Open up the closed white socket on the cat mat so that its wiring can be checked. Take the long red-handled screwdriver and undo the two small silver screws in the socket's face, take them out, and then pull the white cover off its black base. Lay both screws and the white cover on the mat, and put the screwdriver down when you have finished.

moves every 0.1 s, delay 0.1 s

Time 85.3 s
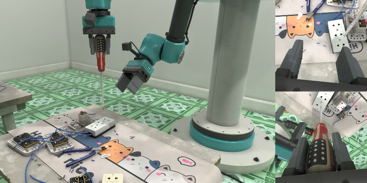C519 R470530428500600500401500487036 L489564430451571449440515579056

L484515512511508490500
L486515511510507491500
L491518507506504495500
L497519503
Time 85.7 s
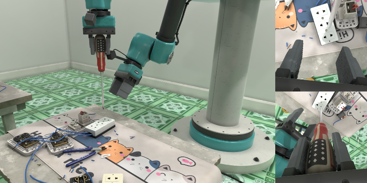C519 R470530428500600500401500487036 L482572435457584466451510587056

L500512500
hold
hold
hold
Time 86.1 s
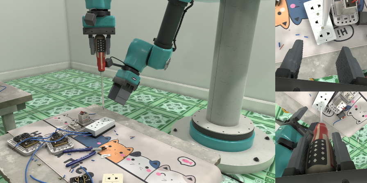C519 R470530428500600500401500487036 L482575435457584466451510587056

R499508499 L502501501
R499515499 L503502501
R500518499 L503503501
R500516498 L502502501
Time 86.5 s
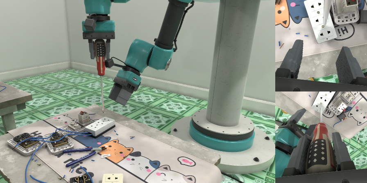C519 R470536427500600500401500487036 L483576436457584466451510587056

R500513499 L503502502
R500509500 L503502502
hold
R500501500 L500501500
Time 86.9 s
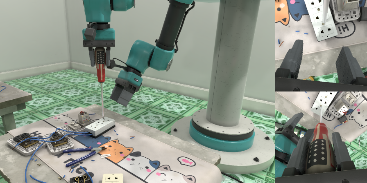C519 R470540427500600500401500487036 L484576436457584466451510587056

hold
hold
R500499500500522500500
R500500499500544500500
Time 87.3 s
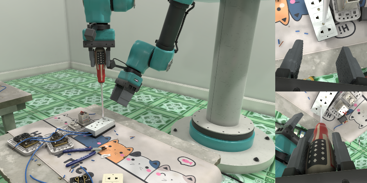C519 R470540427500600500400500509036 L484577436457584466451510587056

R500500499500552500500
R501500500500552500500
R501499500500553500500
R500500500500553500500
